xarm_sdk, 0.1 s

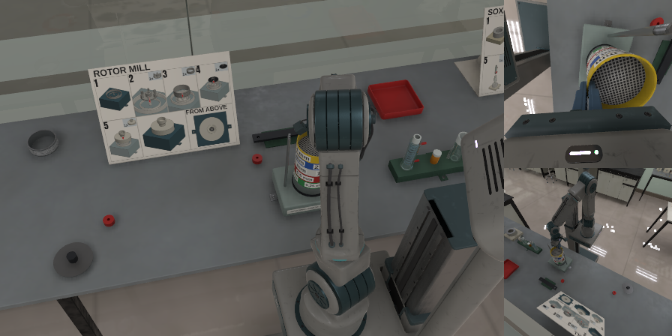R -28 -373 215, 1 0 -100, 21 -98 0, 3. Base. Camera 333 424 1238, -12 -61 -78, -98 20 0
arm.set_servo_cartesian([-28.3, -372.5, 215.1, 179.9, -0.4, 12.4])
arm.set_gripper_position(20)
base.move(0.0, 0.0, 0.0)

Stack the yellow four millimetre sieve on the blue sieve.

arm.set_servo_cartesian([-28.3, -372.5, 214.1, 179.9, -0.3, 12.4])
arm.set_gripper_position(183)
